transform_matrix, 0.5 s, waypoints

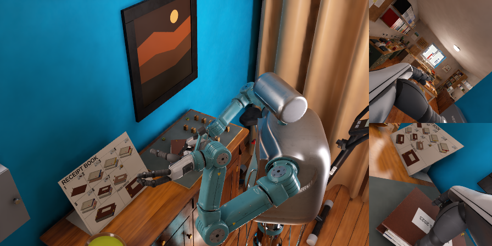R 428 -265 64, 21 3 -98, 97 15 21, 71, tips 15 -12 123, 15 104 124, 6 44 75. L 465 407 611, 99 -11 0, -11 -99 0, 96, tips 15 12 123, 21 -106 124, 4 -106 125. Base. Camera 229 1176 1339, 12 -80 -59, -99 -13 -3
right matrix: -0.153 0.967 0.205 0.428 0.988 0.149 0.032 -0.265 0.000 0.208 -0.978 0.064; gripper: 0.071; thumb: 0.015 -0.012 0.123; index: 0.015 0.104 0.124; middle: 0.006 0.044 0.075
left matrix: 0.000 -0.115 0.993 0.465 0.002 -0.993 -0.115 0.407 1.000 0.002 0.000 0.611; gripper: 0.096; thumb: 0.015 0.012 0.123; index: 0.021 -0.106 0.124; middle: 0.004 -0.106 0.125
base: 0.000 0.000 0.000

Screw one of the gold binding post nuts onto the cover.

right matrix: -0.154 0.967 0.202 0.437 0.988 0.150 0.032 -0.264 0.000 0.205 -0.979 0.063; index: 0.015 0.106 0.124; middle: 0.006 0.043 0.075
left matrix: 0.000 -0.114 0.993 0.465 0.002 -0.993 -0.114 0.408 1.000 0.002 0.001 0.611
